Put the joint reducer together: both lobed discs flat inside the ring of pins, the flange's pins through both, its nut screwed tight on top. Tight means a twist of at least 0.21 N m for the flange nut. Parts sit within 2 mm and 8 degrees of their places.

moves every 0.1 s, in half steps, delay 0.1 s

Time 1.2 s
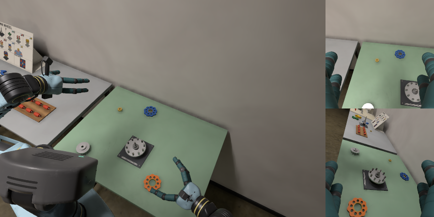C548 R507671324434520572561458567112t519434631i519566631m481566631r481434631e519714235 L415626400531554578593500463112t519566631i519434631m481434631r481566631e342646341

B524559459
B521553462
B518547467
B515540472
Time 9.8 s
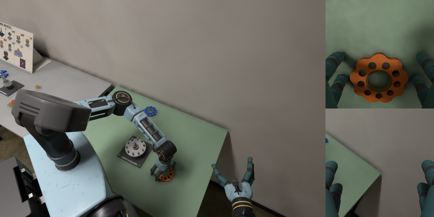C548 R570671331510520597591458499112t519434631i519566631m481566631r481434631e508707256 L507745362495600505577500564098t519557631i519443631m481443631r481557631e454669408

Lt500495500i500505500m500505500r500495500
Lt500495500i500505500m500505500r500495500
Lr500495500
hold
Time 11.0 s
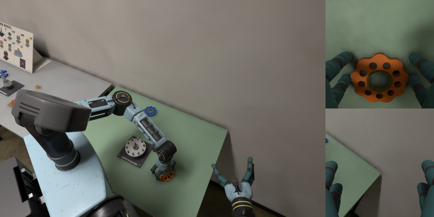C548 R570671331510520597591458499112t519434631i519566631m481566631r481434631e508707256 L507745362495600505577500564079t519548631i519453631m481449631r481551631e454669408

L498460501r500494501
L498444501m500506500
L498438501r500493500
L496442499m500507500r500493500
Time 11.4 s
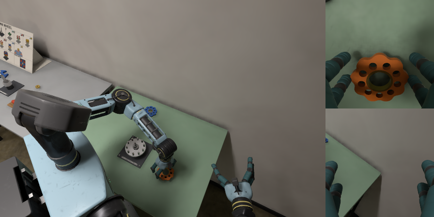C548 R570671331510520597591458499112t519434631i519566631m481566631r481434631e508707256 L507739362496600505577500564079t519548631i519452631m481449631r481551631e454667409

L498460501m500507501r500493501
Lm500508501r500492501
L498490501
Lm500509501
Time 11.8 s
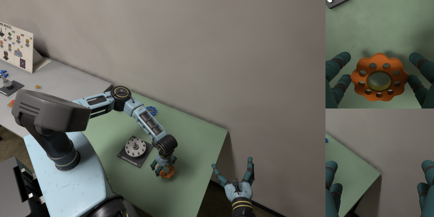C548 R570671331510520597591458499112t519434631i519566631m481566631r481434631e508707256 L507733362495600505577500564080t519548631i519452631m481450630r481550631e454663410

Lr500491501
hold
L487492506499498498500m500510501r500490501
L472478518499494498500
L454462532499488498500
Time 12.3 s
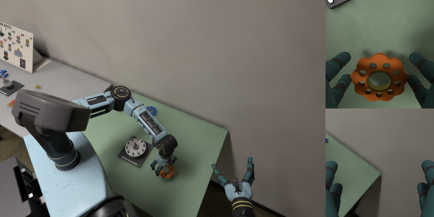C548 R570671331510520597591458499112t519434631i519566631m481566631r481434631e508707256 L507733362495600505577500564079t519548631i519452631m481450631r481550631e454663411

L437446546499484498500m500511501r500489501
L425438554499480498500
L418436559497478499500m500512501r500488501
L413442561497478499500
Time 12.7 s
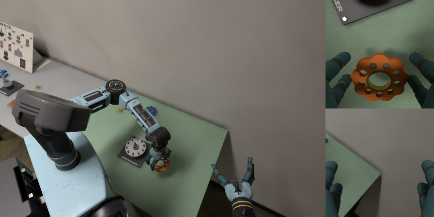C548 R570671331510520597591458499112t519434631i519566631m481566631r481434631e508707256 L499726368497600504572499569080t519548631i519452631m481450631r481550631e447659419

L411452561497478499500e404472559
L409464564497478499500m500513501r500487500e401476550
L411476563497476499500e391480547
L411488563498476501500
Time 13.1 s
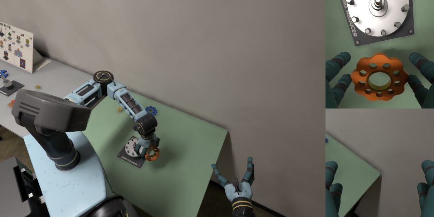C548 R570671331510520597591458499112t519434631i519566631m481566631r481434631e508707256 L485718378499600503563499578080t519548631i519452631m481450631r481550631e431655429

L411496561498476501500m500514501r500486500
L416506557498478501500
L426516550498480501500m500515501r500486501
L443528538500486500500
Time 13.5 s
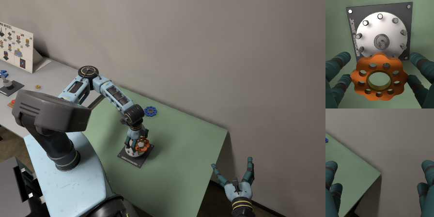C548 R570671331510520597591458499112t519434631i519566631m481566631r481434631e508707256 L472716388499600501552499585080t519548631i519452631m481450631r481549631e413654435

L466538524m500516501
L483544512500496500500
L493544504r500485500
L496536501m500516500r500484500
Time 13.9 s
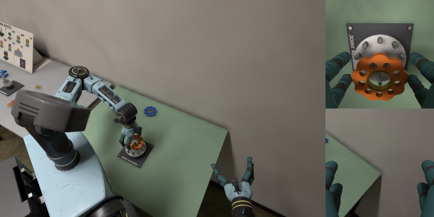C548 R569671331510520597591458499112t519434631i519566631m481566631r481434631e508707256 L465722393500600501547500588080t519548631i519452631m481451631r481550631e403656435

hold
L497510499r500483500
Lm500517500
hold
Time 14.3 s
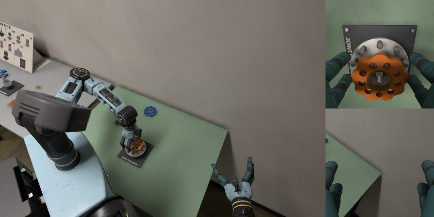C548 R570671331510520597591458499112t519434631i519566631m481566631r481434631e508707256 L465726393499600500547500588080t519548631i519452631m481451631r481550631e403657435

Lr500483500
Lm500518500r500482500
L497502499
L499506498497498499500
L499512498r500481500
L497516499
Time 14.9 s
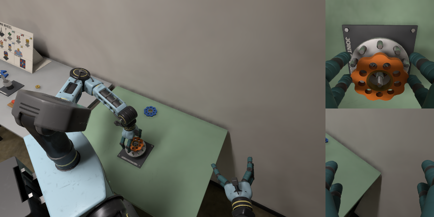C548 R570671331510520597591458499112t519434631i519566631m481566631r481434631e508707256 L465727393500600500547500588080t519548631i519452631m481451631r481550631e403658435

L497518499m500519499
L497520499r500480500
L499520498
L497520499
